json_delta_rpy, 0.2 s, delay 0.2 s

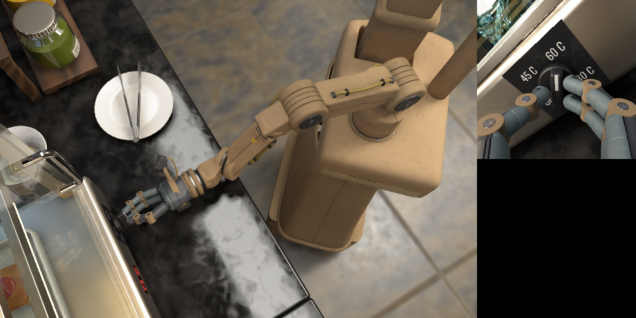R 439 -455 957, 71 -71 0, -55 -55 -63, 11, tips 0 -13 122, 10 13 123, -10 12 123. Camera 570 -198 1761, -35 -9 -93, -26 97 0

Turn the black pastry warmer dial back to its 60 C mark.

{"arm": {"position": {"x": -23.9, "y": 24.6, "z": 2.2}, "grip": 0.55, "thumb": {"thumb_x": 0.0, "thumb_y": -11.8, "thumb_z": 0.0}, "index": {"index_x": 0.0, "index_y": 10.2, "index_z": 0.0}, "middle": {"middle_x": 0.0, "middle_y": 10.7, "middle_z": 0.0}}}
